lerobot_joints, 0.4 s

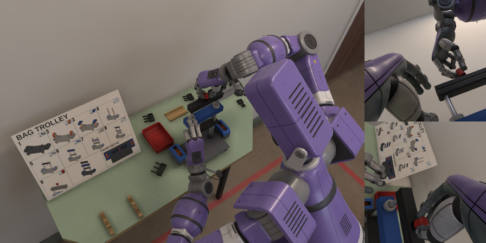R joints 148 39 -87 115 84 -83 45, 479 -69 349, 12 -21 -97, 87 49 0, 9, tips 15 34 124, 24 59 125, 6 57 125, -10 43 55. L joints 66 54 -72 131 -91 -52 131, 462 39 276, 81 -58 0, -1 -2 -100, 42, tips 14 -19 124, 24 -75 126, 6 -75 125, -10 -40 63. Torso joints 409. Base. Camera 59 634 1223, 37 -49 -79, -77 -63 3
{"right_j1.pos": 147.8, "right_j2.pos": 38.6, "right_j3.pos": -87.3, "right_j4.pos": 115.0, "right_j5.pos": 84.5, "right_j6.pos": -83.4, "right_j7.pos": 44.5, "right_grip.pos": 9, "right_thumb_x.pos": 14.9, "right_thumb_y.pos": 33.9, "right_thumb_z.pos": 123.6, "right_index_x.pos": 23.7, "right_index_y.pos": 58.6, "right_index_z.pos": 125.2, "right_middle_x.pos": 6.0, "right_middle_y.pos": 57.2, "right_middle_z.pos": 124.9, "right_ring_x.pos": -10.2, "right_ring_y.pos": 43.1, "right_ring_z.pos": 55.4, "left_j1.pos": 65.8, "left_j2.pos": 54.1, "left_j3.pos": -72.5, "left_j4.pos": 130.8, "left_j5.pos": -90.9, "left_j6.pos": -51.6, "left_j7.pos": 130.6, "left_grip.pos": 43, "left_thumb_x.pos": 14.5, "left_thumb_y.pos": -18.5, "left_thumb_z.pos": 124.4, "left_index_x.pos": 24.1, "left_index_y.pos": -75.3, "left_index_z.pos": 125.6, "left_middle_x.pos": 6.3, "left_middle_y.pos": -75.0, "left_middle_z.pos": 125.2, "left_ring_x.pos": -9.8, "left_ring_y.pos": -40.0, "left_ring_z.pos": 63.2, "t1.pos": 409.4, "forward.pos": 0.0, "left.pos": 0.0, "turn_left.pos": 0.0}

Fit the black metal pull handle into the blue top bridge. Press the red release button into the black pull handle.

{"right_j1.pos": 147.6, "right_j2.pos": 39.0, "right_j3.pos": -87.3, "right_j4.pos": 115.2, "right_j5.pos": 84.4, "right_j6.pos": -83.1, "right_j7.pos": 44.4, "right_grip.pos": 0, "right_thumb_x.pos": 16.1, "right_thumb_y.pos": 51.5, "right_thumb_z.pos": 117.6, "right_index_x.pos": 21.1, "right_index_y.pos": 47.0, "right_index_z.pos": 120.7, "right_middle_x.pos": 5.9, "right_middle_y.pos": 50.7, "right_middle_z.pos": 121.9, "right_ring_x.pos": -10.2, "right_ring_y.pos": 42.5, "right_ring_z.pos": 56.0, "left_j1.pos": 68.0, "left_j2.pos": 51.5, "left_j3.pos": -71.6, "left_j4.pos": 120.7, "left_j5.pos": -94.9, "left_j6.pos": -50.3, "left_j7.pos": 139.9, "left_grip.pos": 44, "left_thumb_x.pos": 14.6, "left_thumb_y.pos": -17.6, "left_thumb_z.pos": 124.4, "left_index_x.pos": 24.1, "left_index_y.pos": -75.5, "left_index_z.pos": 125.6, "left_middle_x.pos": 6.2, "left_middle_y.pos": -75.7, "left_middle_z.pos": 125.7, "left_ring_x.pos": -10.0, "left_ring_y.pos": -40.2, "left_ring_z.pos": 66.1, "t1.pos": 409.4, "forward.pos": -0.1, "left.pos": 0.1, "turn_left.pos": 0.0}
